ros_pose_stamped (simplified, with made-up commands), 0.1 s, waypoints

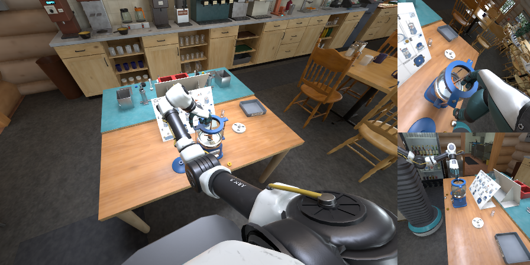R 557 -266 299, 0 7 -100, -6 -100 -7, 60, tips 15 10 124, 24 84 125, 6 84 125, -10 40 66, -21 39 60. Base. Head -25 48. Camera 64 -36 839, 61 -28 -74, -42 -91 0
pose: {position: {x: 0.5574, y: -0.2658, z: 0.2991}, orientation: {x: -0.999, y: 0.028, z: 0.000, w: 0.033}}
gripper: {position: 0.0598}
thumb: {thumb_x: 0.0147, thumb_y: 0.0097, thumb_z: 0.1243}
index: {index_x: 0.0238, index_y: 0.0844, index_z: 0.1251}
middle: {middle_x: 0.0063, middle_y: 0.0845, middle_z: 0.1250}
ring: {ring_x: -0.0096, ring_y: 0.0398, ring_z: 0.0663}
little: {little_x: -0.0210, little_y: 0.0387, little_z: 0.0596}
base: {forward: 0.0000, left: 0.0000, turn_left: 0.000}
head: {pan: -0.435, tilt: 0.838}

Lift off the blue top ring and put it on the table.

pose: {position: {x: 0.5635, y: -0.2664, z: 0.2763}, orientation: {x: -0.999, y: 0.028, z: -0.001, w: 0.033}}
gripper: {position: 0.0661}
thumb: {thumb_x: 0.0148, thumb_y: 0.0056, thumb_z: 0.1242}
index: {index_x: 0.0238, index_y: 0.0873, index_z: 0.1249}
middle: {middle_x: 0.0063, middle_y: 0.0875, middle_z: 0.1248}
ring: {ring_x: -0.0096, ring_y: 0.0399, ring_z: 0.0662}
little: {little_x: -0.0207, little_y: 0.0386, little_z: 0.0597}
base: {forward: 0.0001, left: -0.0002, turn_left: 0.000}
head: {pan: -0.432, tilt: 0.839}
